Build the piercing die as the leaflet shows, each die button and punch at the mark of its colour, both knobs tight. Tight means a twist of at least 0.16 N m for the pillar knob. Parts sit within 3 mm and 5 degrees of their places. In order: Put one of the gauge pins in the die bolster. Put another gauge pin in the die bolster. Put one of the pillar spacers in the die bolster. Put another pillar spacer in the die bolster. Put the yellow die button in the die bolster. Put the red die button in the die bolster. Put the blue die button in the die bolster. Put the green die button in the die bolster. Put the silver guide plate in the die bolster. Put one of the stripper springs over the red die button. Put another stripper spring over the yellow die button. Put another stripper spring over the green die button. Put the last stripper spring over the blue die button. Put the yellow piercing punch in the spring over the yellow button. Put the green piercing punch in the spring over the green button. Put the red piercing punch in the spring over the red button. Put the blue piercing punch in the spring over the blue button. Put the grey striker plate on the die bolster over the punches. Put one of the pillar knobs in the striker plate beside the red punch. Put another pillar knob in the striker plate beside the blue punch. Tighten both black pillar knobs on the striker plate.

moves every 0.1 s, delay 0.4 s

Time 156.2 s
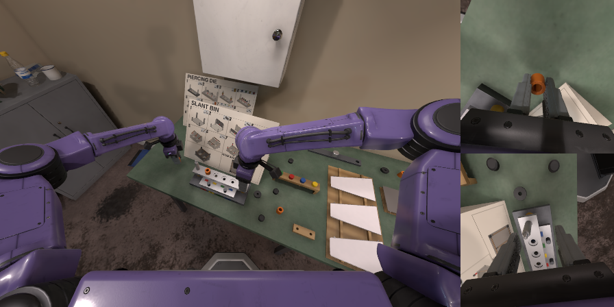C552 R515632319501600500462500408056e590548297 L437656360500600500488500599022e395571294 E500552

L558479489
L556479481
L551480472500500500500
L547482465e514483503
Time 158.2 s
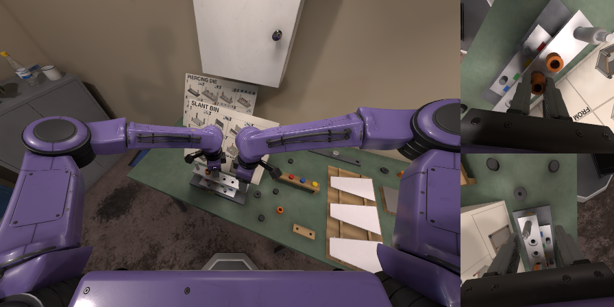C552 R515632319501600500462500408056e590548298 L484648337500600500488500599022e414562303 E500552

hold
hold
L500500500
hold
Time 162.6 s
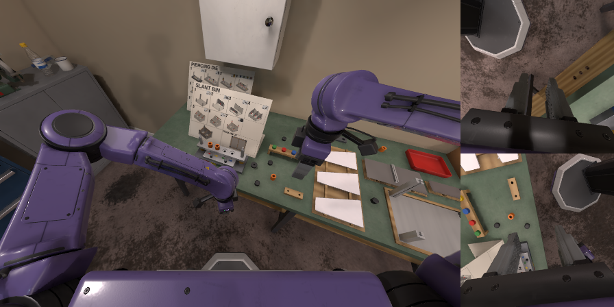C552 R549594310501600500462500408056e620542266 L495656302500600500480500598030e423559305 E500552

B463500500
B474500500
B486500500
B496500496
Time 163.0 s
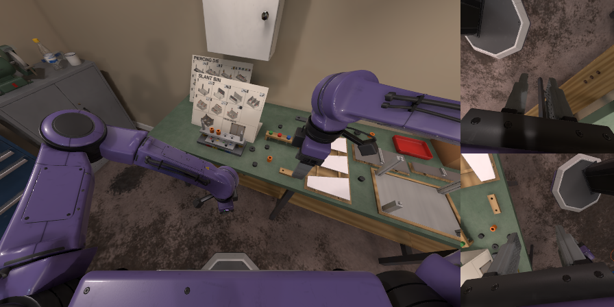C552 R549593310501600500462500408056e620543267 L495656302500600501480499598030e423559306 E500552

B502500487
B505500473
R502500500 L501500500 B507500459
B508499447
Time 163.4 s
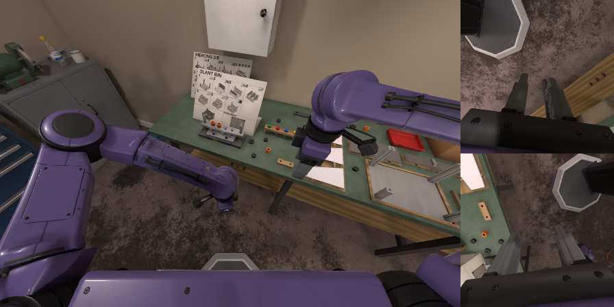C552 R549593310501600500462501408056e620543267 L495656303500600501480499598030e423559307 E500552

L502500499 B510499437
B511499430
B512499425
R500500500 B513499422
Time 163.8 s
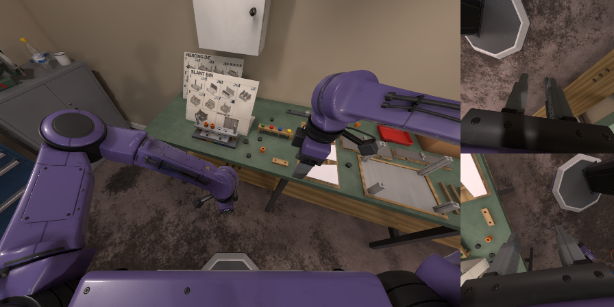C552 R549593310501600500462500408056e620542266 L495656302500600500480500598030e423559305 E500552

B513499422
B512499424
B511499428
B511499435
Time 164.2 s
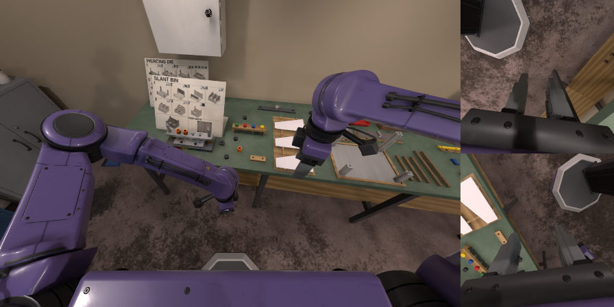C552 R549593310501600500462500408056e620543266 L495657302500600500480500598030e423559305 E500552

B509499445
B507499457
B505499469
B503500482
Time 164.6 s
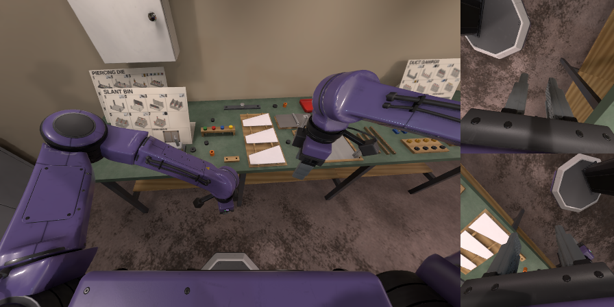C552 R549594310500600500462500408056e620543266 L495656302500600500480500598030e423559305 E500552

R498500500 L498499500 B503500496
B510500507
B521500516
B533500525
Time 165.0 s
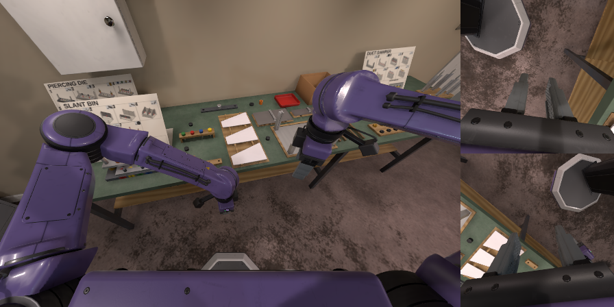C552 R549594310500600500462500408056e620543266 L495656302500600500480500598030e423559305 E500552

B544501533
R499501505 B553502540
B560502544
B565503545
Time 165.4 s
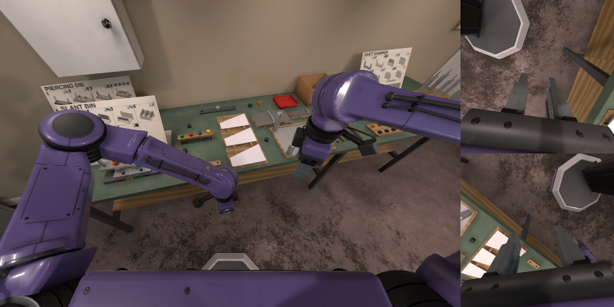C552 R549593310500600501462501408056e620543268 L495656303500600501480499598030e423559307 E500552

B567503547
L499501500 B568503548
B566503546
B562503544
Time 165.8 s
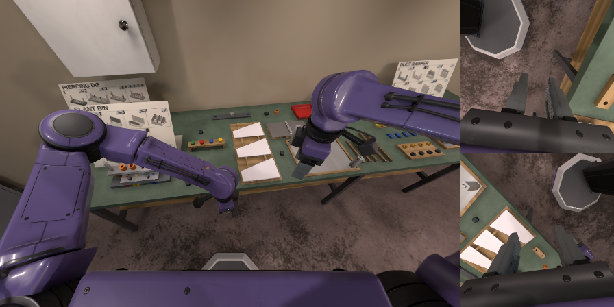C552 R548593310500600500462500408056e620542266 L494656302500600501480499598030e422559305 E500552

B556502539
B548502532
B538501526
L501499498 B527501518
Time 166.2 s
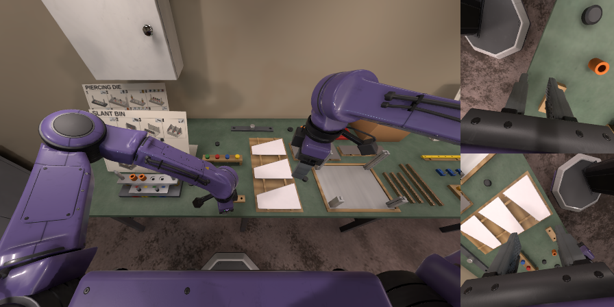C552 R548594310500600500462500408056e620542266 L494656302500600500480500598030e422559305 E500552

R501499496 B515500509
hold
L501498497
hold
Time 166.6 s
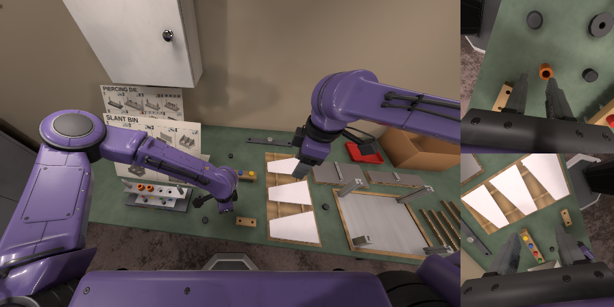C552 R549594310501600499462500408056e620542265 L494657301500600500480500598030e423559304 E500552

hold
hold
L499501500500500500508
L498501498500500500514
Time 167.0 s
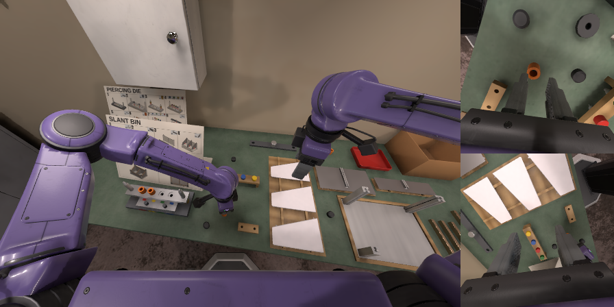C552 R549593310501600500462500408056e620542266 L495657302500600500480500598030e423559305 E500552

L497501496
L497501497
hold
L498501500
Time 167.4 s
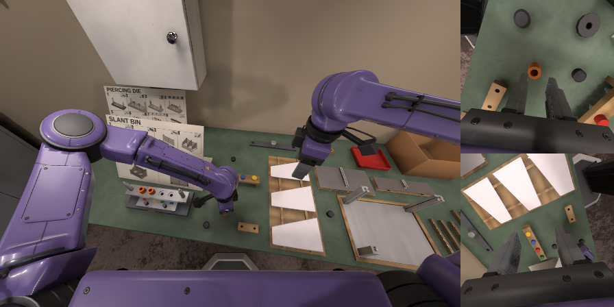C552 R549594310501600500462500408056e620542265 L495656302500600500480500598032e423559305 E500552

hold
hold
hold
hold
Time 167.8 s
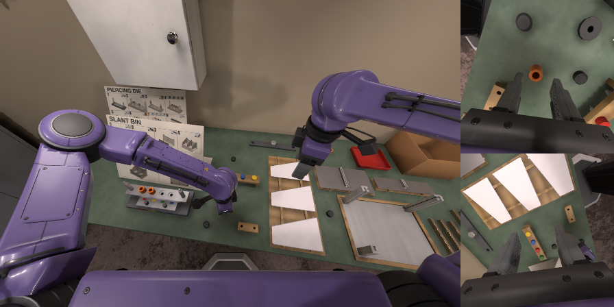C552 R549593310501600500462500408056e620542266 L494657301500600500480499598044e422559305 E500552

L501505499
L501510498
L501518498
L501522498
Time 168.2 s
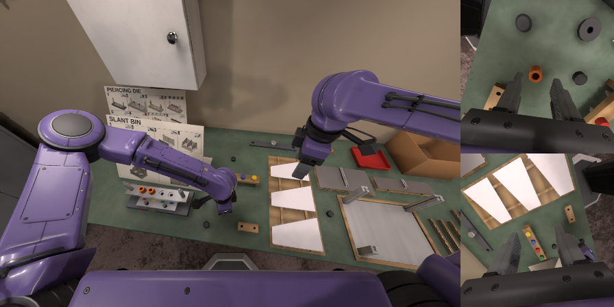C552 R549593310501600500462500408056e620542266 L494657301500600500480500598044e422559305 E500552

L501521499e503516504
L500516499e501513503
L500509499e499508501
Le500503500
